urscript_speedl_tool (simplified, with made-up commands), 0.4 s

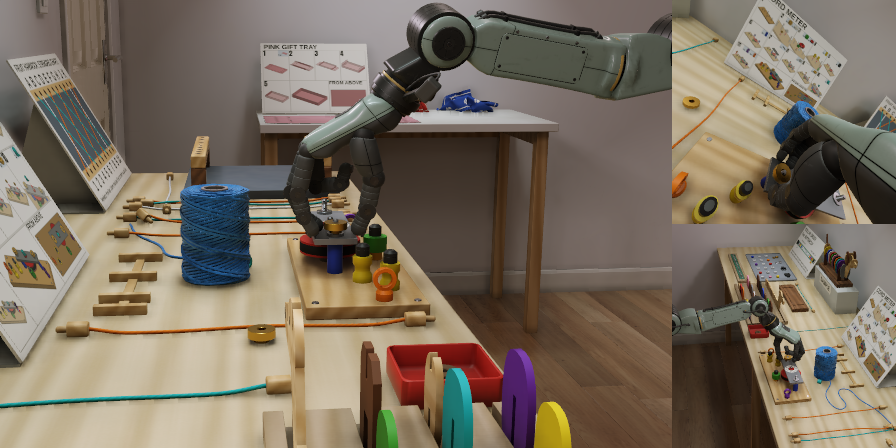R 2 236 1103, 0 100 1, -99 0 11, 37, tips 20 28 148, 31 86 150, 8 83 149, -13 49 80. Camera 318, 0 21 98, 100 -1 0

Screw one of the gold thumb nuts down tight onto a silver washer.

speedl(in_tool([0.001, 0.003, 0.000, 0.00, 0.02, -0.93]), a=5)
rq_move(174)
set_thumb([0.000, 0.000, 0.000])
set_index([-0.001, -0.004, -0.001])
set_middle([0.000, 0.000, 0.000])
set_ring([0.000, 0.000, 0.000])
